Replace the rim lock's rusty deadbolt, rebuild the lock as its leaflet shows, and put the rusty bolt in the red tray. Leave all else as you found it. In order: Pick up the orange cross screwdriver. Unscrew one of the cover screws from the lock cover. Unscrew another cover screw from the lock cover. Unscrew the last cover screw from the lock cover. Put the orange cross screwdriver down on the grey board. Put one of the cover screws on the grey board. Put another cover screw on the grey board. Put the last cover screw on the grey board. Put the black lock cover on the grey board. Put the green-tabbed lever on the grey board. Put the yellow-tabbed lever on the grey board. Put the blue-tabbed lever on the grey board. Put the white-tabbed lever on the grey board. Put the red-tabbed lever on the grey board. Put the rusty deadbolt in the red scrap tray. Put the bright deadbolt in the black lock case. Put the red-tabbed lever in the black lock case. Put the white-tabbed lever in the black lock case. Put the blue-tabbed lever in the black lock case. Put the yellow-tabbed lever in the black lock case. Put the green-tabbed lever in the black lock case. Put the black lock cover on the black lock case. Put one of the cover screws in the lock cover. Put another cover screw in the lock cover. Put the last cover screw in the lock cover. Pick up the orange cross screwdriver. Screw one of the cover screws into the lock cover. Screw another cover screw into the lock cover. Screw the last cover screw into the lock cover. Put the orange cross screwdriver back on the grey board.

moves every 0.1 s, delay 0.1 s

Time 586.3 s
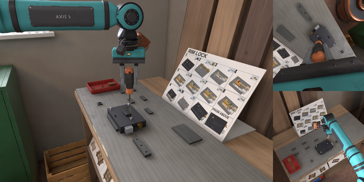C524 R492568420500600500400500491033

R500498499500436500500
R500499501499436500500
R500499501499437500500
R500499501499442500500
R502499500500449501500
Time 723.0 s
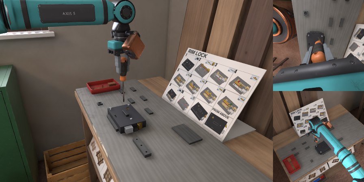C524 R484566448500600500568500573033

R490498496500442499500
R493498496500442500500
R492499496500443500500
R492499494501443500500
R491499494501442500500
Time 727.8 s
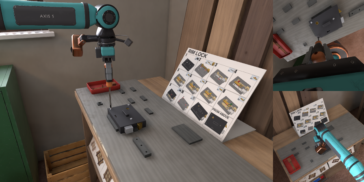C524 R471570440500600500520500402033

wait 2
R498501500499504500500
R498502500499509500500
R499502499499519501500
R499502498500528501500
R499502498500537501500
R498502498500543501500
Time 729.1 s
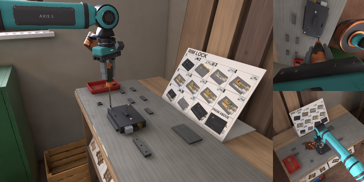C524 R470570440500600501437501423033

R497502499500548500500
R497502499500548500500
R498502499500548501500
R498502500500548501500
R498502500500549501500
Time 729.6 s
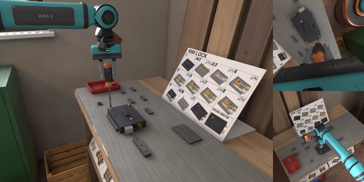C524 R470570440501600501401501485033

R498502500500549501500
R498502500500548501500
R498502500500548501500
R498502500500548501500
R498502500500548501500
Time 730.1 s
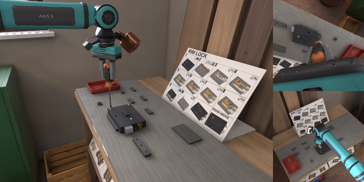C524 R470570441500600501417500556033

R498501500500548501500
R499501502499549501500
R499501502499549501500
R499501501500548501500
R498501501500548500500
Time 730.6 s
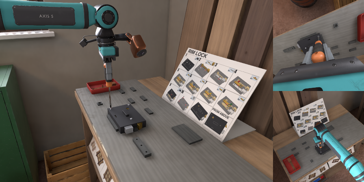C524 R470570441500600500476500597033

R499501501500548500500
R500501501500548501500
R501501500501548501500
R501501500501549501500
R500501501500549500500
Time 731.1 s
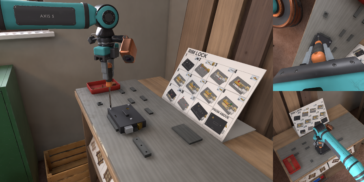C524 R470570441500600500547500588033

R500501500500548500500
R500501500500544500500
R500501499501538500500
R500501500500529500500
R500501501500520500500
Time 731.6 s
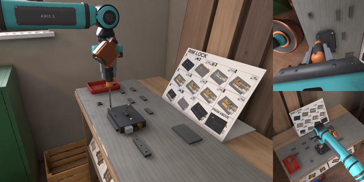C524 R471570441500600500593500537033

hold
hold
R499501500
hold
hold
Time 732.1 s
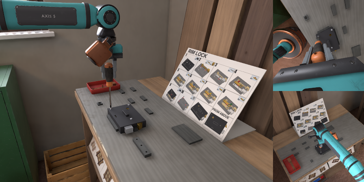C524 R471570441500600499598500521033

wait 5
R499499500
R499496499
R499494499
R499492499
R499494500500495500500
R499496500500488500500
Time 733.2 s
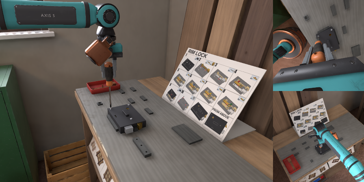C524 R471569441500600500598500521033

R499498500500475500500
R499498500500463500500
R498498500500451500500
R497499499500443499500
R497499498501438499500
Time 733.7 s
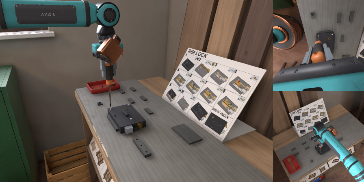C524 R471568441500600500581501559033

R497499498501437499500
R499498500500436500500
R499499500500436500500
R499499499500436500500
R499499497501436500500
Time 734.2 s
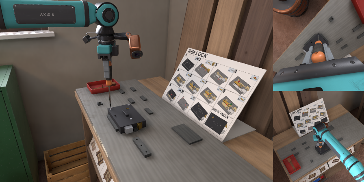C524 R470568441500600500498500600033

R499498497501436500500
R499498498501436500500
R499498499500437500500
R499498499500437500500
R499498498500436500500
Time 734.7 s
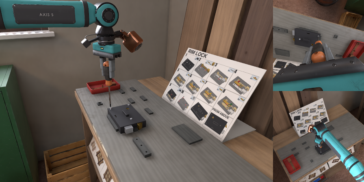C524 R470568441500600500415500553033

R499499498500436500500
R499499499500436500500
R500498499500436500500
R501498500500436501500
R501498499500436501500
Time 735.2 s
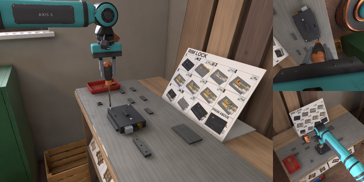C524 R470568440501600500409501459033

R501499499500437501500
R500499499500438500500
R500499500500442500500
R500499502499449500500
R500499501499462500500
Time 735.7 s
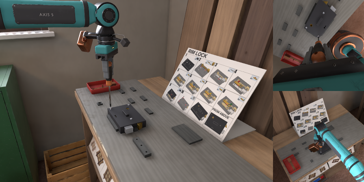C524 R471568440500600500481500402033

R499499500500475500500
R499499499500487500500
hold
R499499500
hold
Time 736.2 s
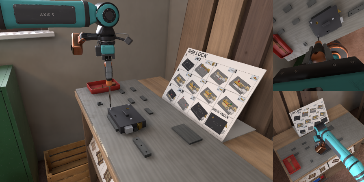C524 R471568440500600500520500402033

R499498500500499500500
hold
hold
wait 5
R499501499
R498502499
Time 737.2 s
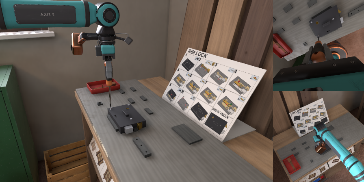C524 R471568441500600500520500402033

R498504500
R499504500
R499504500
R499503499500501500500
R500501499500504501500
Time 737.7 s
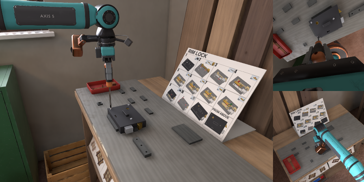C524 R471570441500600500520500402033

R500501499500509501500
R500501499500519501500
R498501498500528500500
R498501498500538500500
R498501498500544500500
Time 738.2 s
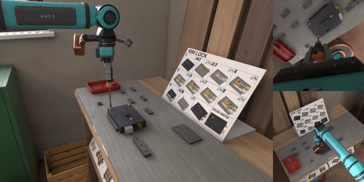C524 R471570441500600500501500400033

R498501498500547501500
R498501498500548501500
R498501499500548501500
R498501500499548501500
R498501500499548501500
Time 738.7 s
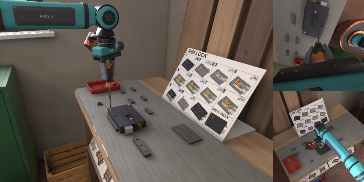C524 R470570440500600501436501423033

R498501498500548501500
R496501499500549500500
R496501499500549500500
R498501500499548501500
R497501500500548501500
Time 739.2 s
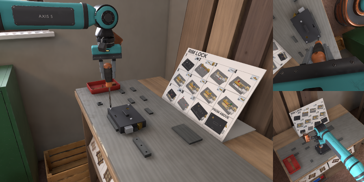C524 R470570440501600501401501486033

R498501500500548501500
R498501500500549501500
R498501501500548501500
R498501501500548501500
R498501501500548501500
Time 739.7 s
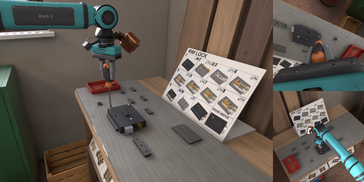C524 R470570441501600501417500556033

R499501501500549501500
R499501502500549501500
R499501501500548501500
R499501500501548501500
R500501500501548501500
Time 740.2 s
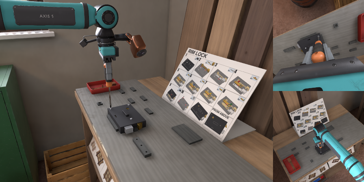C524 R470570441501600500476501597033

R500501500501549501500
R500501501500548501500
R499501501500548500500
R499502500500548500500
R500501500500549500500
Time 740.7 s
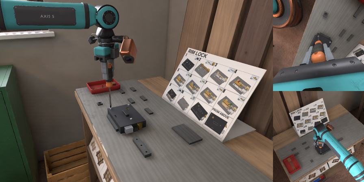C524 R470570441500600500547500588033

R501501499501548501500
R501501500500544501500
R500501501500538500500
R499501500500529500500
R499501500500520500500
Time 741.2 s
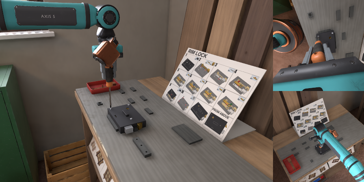C524 R471570441500600500593500538033

hold
R499501500500505500500
hold
hold
hold
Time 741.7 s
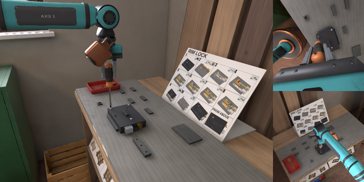C524 R471570441500600499598500520033

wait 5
R499498499
R499496499
R499494499
R499493499500499500500
R499495500500494500500
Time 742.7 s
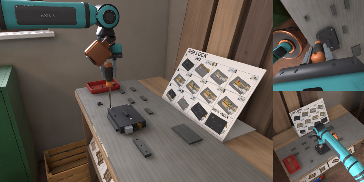C524 R471569441500600500598500520033

R499497500500487500500
R499498501500475500500
R498498500500463500500
R498498500500451500500
R499498498501443500500
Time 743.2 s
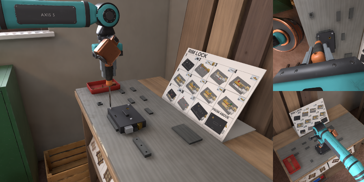C524 R471568441500600500585500552033

R498498498501438499500
R498499498501437499500
R497499500500436499500
R499499500500436500500
R498499499500436500500
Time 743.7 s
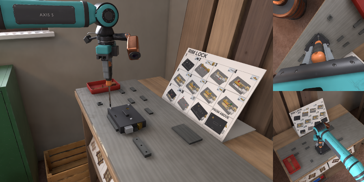C524 R470568441500600500507500600033

R498499499500437500500
R498498498501437500500
R499498498501436500500
R500498497501436500500
R500498499500436500500
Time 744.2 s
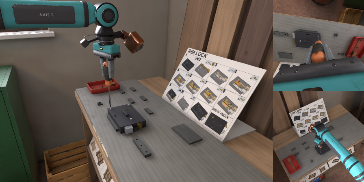C524 R470568441500600500421500561033

R500498499500436500500
R500498499500436500500
R500498498500436500500
R500498498500437500500
R500499499500437500500
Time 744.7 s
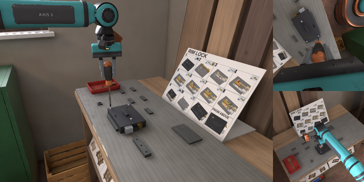C524 R470568440501600500405500468033

R501499499500436501500
R501499500500436501500
R499499501499437500500
R499499501499442500500
R499498501499449500500
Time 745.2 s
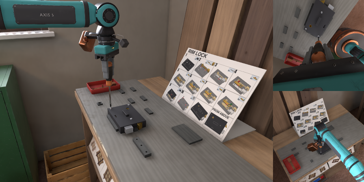C524 R470568440500600500473500404033

R500498499500462500500
R500499499500475500500
R499499499500487500500
hold
hold
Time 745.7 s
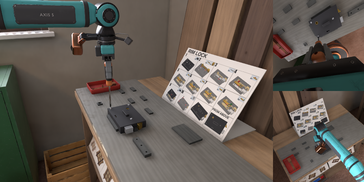C524 R471568440500600500519500402033

hold
R499498499500500500500
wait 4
R500501500
R500502500
R500504501
R499504500
R499503500
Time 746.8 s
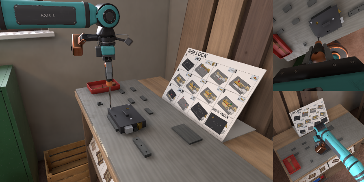C524 R471569441500600500520500402033

R499502500
R499501500500503500500
R499501499500509500500
R499501499500519500500
R498501499500528500500
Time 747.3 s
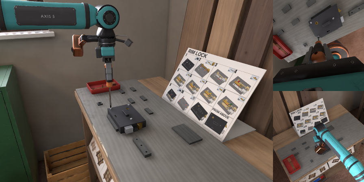C524 R471570441500600500516500401033

R498501499500537500500
R498501499500543500500
R500501499500547501500
R500502499500548501500
R498502500500549500500
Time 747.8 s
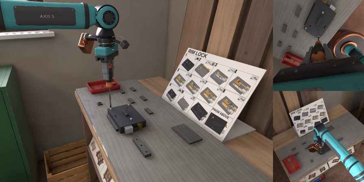C524 R471570441500600500462500408033

R498502499500549500500
R497502499500548500500
R497502499501548500500
R497502500500548500500
R497501501500548500500
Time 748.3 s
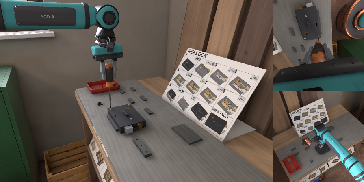C524 R470570441500600500410500457033

R499501501500548501500
R498500500501548501500
R497501500501549500500
R497501500501549500500
R497501502500548500500
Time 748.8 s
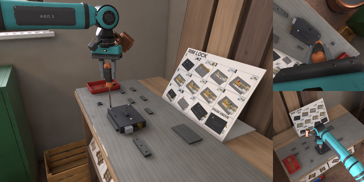C524 R470570441500600500404500529033

R498501502500548501500
R498501500501548501500
R499501500501548501500
R499501501501548501500
R499501502500548501500
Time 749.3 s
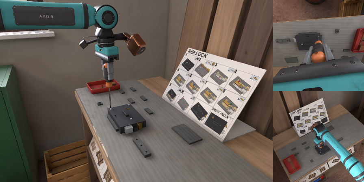C524 R470570441501600500449500586033

R499501500501549501500
R498501500501549500500
R499501500501549500500
R500501501500548501500
R501501502500548501500
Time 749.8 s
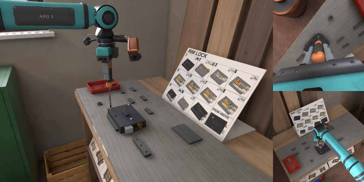C524 R470570441501600500520500598033

R501501500501548501500
R500501500501548500500
R500501500501548500500
R500501501500544500500
R499501501500539500500
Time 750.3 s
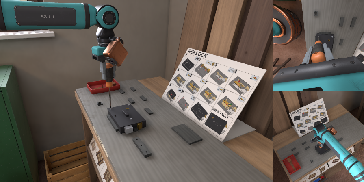C524 R471570441500600500581500559033

R499501499501529500500
R499501499501519500500
R499501499501510500500
hold
hold
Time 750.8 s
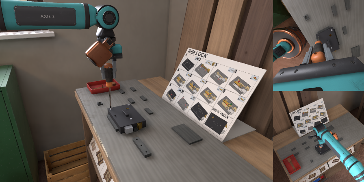C524 R471570441500600500598500522033

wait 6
R499498500
R499496500
R499494500
R499493500
R500494500500495500500
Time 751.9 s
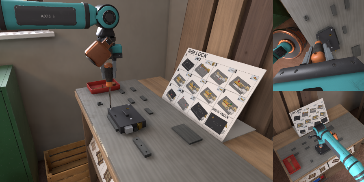C524 R471570441500600500598500520033

R500496500500488500500
R499498500500475500500
R498499500500462500500
R498499500500450500500
R498498500500443500500
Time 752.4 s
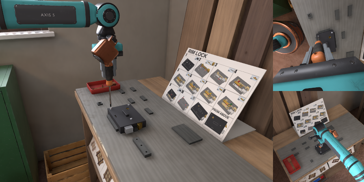C524 R471568441500600500589500545033

R497498499500439499500
R497498499500437499500
R498498498501436499500
R500498500500436500500
R499499499500436500500
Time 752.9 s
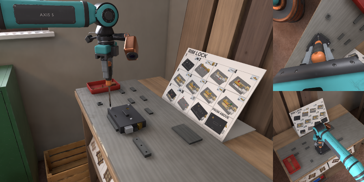C524 R470568442500600500517500598033

R498499499500436500500
R498499497501436500500
R499499496501437500500
R500499497501437500500
R499499499500436500500
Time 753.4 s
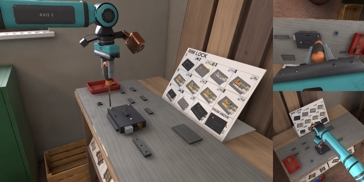C524 R470568441500600500427500569033

R499499499500436500500
R499498498500436500500
R499498498500437500500
R500497499500436500500
R501498500500436501500
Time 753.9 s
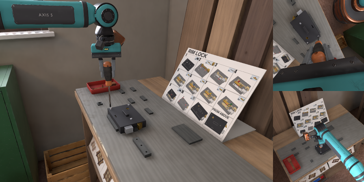C524 R470568440500600500402500478033

R502499500500436501500
R500500499500437500500
R500499499500437500500
R500498501499442500500
R501498501499449500500
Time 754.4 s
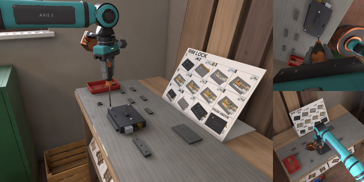C524 R470568440500600501464501407033

R500499501499462500500
R499498499500475500500
R499498499500487500500
hold
hold
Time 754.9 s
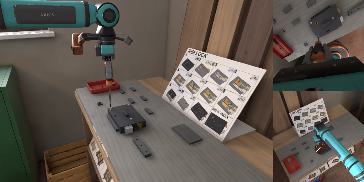C524 R471568441500600500518500402033

hold
R499499500500500500500
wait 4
R499500500500499500500
R499502500
R499503499
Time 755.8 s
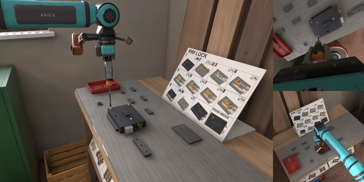C524 R471569441500600500520500402033

R499504499
hold
R499501500500501500500
R498500500500504500500
R498500500500509500500
